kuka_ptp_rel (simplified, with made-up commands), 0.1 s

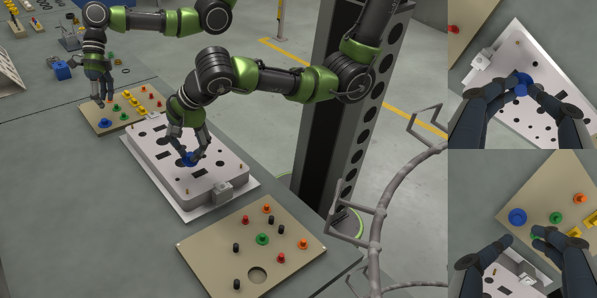R joints 16 22 79 37 -84 115, 623 -307 86, 0 0 -100, -63 -78 0, 27, tips 0 -22 145, 12 21 146, -12 21 146. L joints -12 8 102 23 -77 144, 546 82 110, 0 1 -100, 65 -76 -1, 12, tips 0 15 146, 12 -15 147, -12 -15 146. Torso joints 692. Base. Camera 849 680 668, -43 -64 -64, -83 56 0

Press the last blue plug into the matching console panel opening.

R: PTP_REL {A1 -0.11, A2 0.39, A3 -0.96, A4 0.01, A5 0.52, A6 -0.25}
R: GRIP(26.5)
L: PTP_REL {A1 -1.36, A2 0.33, A3 -0.45, A4 -0.75, A5 0.57, A6 1.18}
L: GRIP(0.0)
